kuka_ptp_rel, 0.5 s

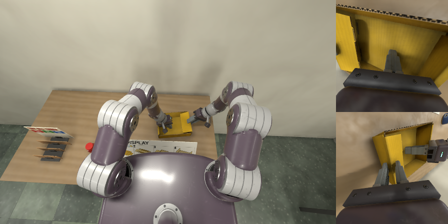R joints 12 60 41 62 55 46 -68, 434 -137 71, -6 62 -78, -9 78 62, 22. L joints -16 64 40 67 90 22 -66, 420 -4 15, 4 -41 -91, -9 91 -41, 0. Torso joints 856. Base. Camera 5 1 916, 51 1 -86, 3 -100 0

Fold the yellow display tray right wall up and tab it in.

R: PTP_REL {A1 -10.10, A2 -7.03, A3 0.39, A4 9.17, A5 -6.77, A6 -20.27, A7 13.75}
R: GRIP(21.7)
